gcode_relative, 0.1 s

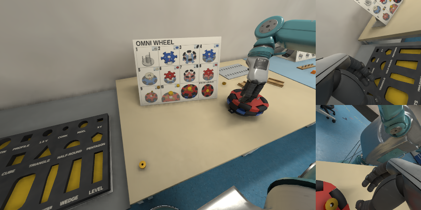R 368 -464 118, -2 3 -100, -64 77 3, 29, tips 15 25 124, 24 68 125, 6 69 125. L 363 361 173, 0 0 -100, -82 58 0, 31, tips 15 -24 125, 24 -70 126, 6 -70 125. Base. Head -23 44. Camera 203 -31 382, 66 -27 -70, -38 -92 0

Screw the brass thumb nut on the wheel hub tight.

T1 G91 G1 X0.5 Y-11.3 Z-1.6 A0.1 B0.2 C7.4 S29.2
T2 G91 G1 X0.0 Y0.0 Z0.0 A0.0 B0.0 C0.0 S31.2
